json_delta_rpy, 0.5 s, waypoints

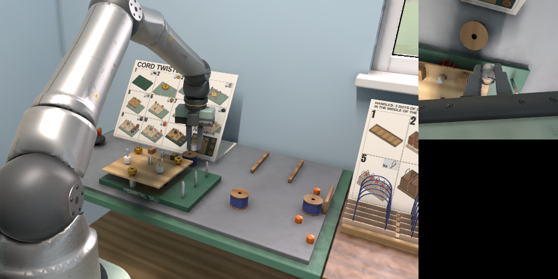R 664 95 100, 0 1 -100, 30 -95 0, 19. Base. Camera -250 -387 539, 84 40 -38, 44 -89 5

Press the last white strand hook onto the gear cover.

{"arm": {"position": {"x": -47.7, "y": 81.3, "z": 1.4}, "rotation": {"roll": -0.4, "pitch": 0.3, "yaw": -7.0}, "grip": 0.00}, "base": {"forward": -0.1, "left": -0.1, "turn_left": 0.0}}
